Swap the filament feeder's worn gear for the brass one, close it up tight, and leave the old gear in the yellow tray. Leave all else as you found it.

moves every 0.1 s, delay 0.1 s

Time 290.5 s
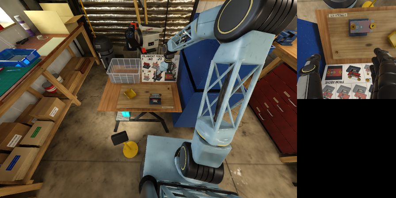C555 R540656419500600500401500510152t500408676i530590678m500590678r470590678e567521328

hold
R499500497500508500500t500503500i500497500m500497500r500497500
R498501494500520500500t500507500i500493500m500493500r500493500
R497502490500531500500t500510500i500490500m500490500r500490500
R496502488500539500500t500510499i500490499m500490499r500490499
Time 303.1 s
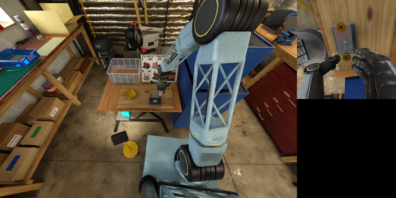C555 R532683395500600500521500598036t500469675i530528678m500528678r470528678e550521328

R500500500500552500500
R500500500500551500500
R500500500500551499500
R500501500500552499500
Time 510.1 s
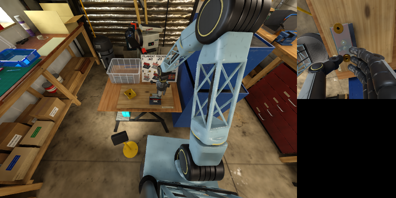C555 R532684395500600499539501592020t500478676i530515677m500522678r470515677e554522330

R501500500500551500500t500506498
R501500501500552499500t500505498i500501500m500494498r500501500
R501500500500552499500
R501500500500552499500
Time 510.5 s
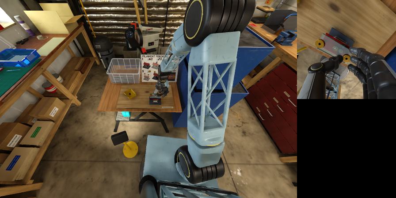C555 R531684395500600499592500538020t500478676i530516677m500521678r470515677e544521328

R501500500500552499500
R501500499500551499500t500508498i500499500m500494498r500499500e480502496
R501500499500551500500t500509497m500493498
R502500499500552500500
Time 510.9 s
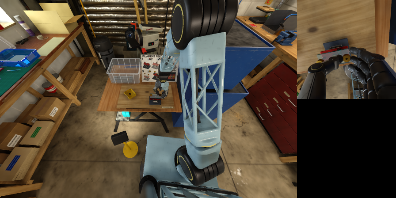C555 R532684395500600500593500463020t500478676i530516677m500521678r470516677e535522326

R501500499500552499500
R501500499500552499500t500507498m500494498
R501500499500545499500t500506498i500501500r500501500
R501500499500526499500m500495498
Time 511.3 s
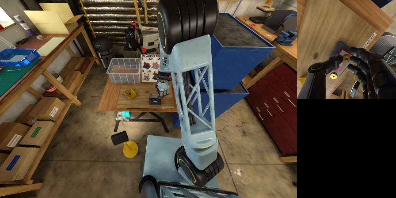C555 R532684395500600500540500409020t500478676i530515677m500521678r470515677e525523324

Rt500505498
hold
R501500499499499500500t500506498m500494498
Rt500508498i500499500r500499500
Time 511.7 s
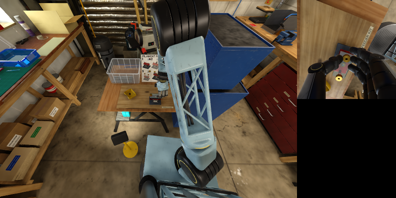C555 R532684395500600500526500404020t500478676i530516677m500521678r470516677e521524324

Rm500493498
R500500499500499500500t500505498m500496499
Rt500501500i500501500m500499500r500501500
Rt500499500m500500499
R501500499t500499500i500502500m500501500r500502500
Rt500499500i500502500r500502500
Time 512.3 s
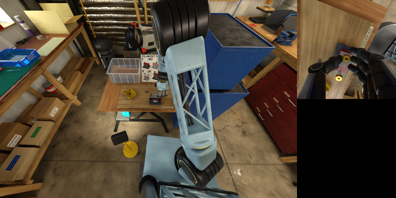C555 R532684395500600500527500404021t500477676i530516677m500522679r470516677e521524324

Rt500499500i500502500m500502500r500502500
Rt500496499i500504500m500504500r500504500
Rt500492500i500509501m500507500r500509501
Rt500492500i500509501m500505500r500509501
Rt500496500i500507501r500507501
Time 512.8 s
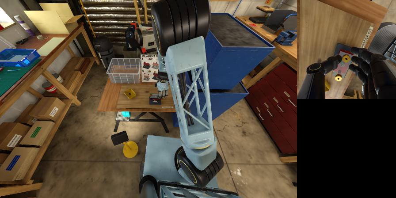C555 R532684395500600500527500404030t500473676i530521677m500526678r470521677e522524324

Rt500499500
Rt500501500
Rr500501500
R500498500i500501500
R500497500500494500500
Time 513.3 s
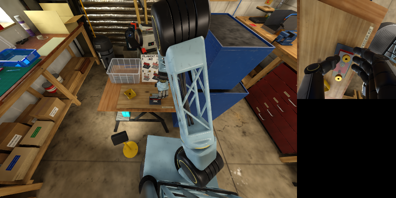C555 R532684395500600500527500404036t500469676i530528678m500529678r470528678e522524324

R500497500500474500500
R500499500500456500500
R501500500500449500500
R500500500500448501500
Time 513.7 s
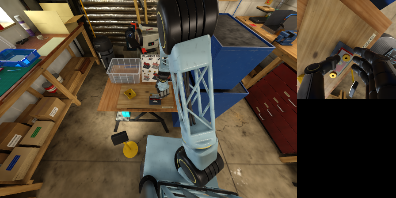C555 R532683395500600500559500419036t500469676i530528678m500529678r470528678e526522324

R500500500500448501500
R500500500500449500500
R500500500500449500500e525498505
R500500500500448500500
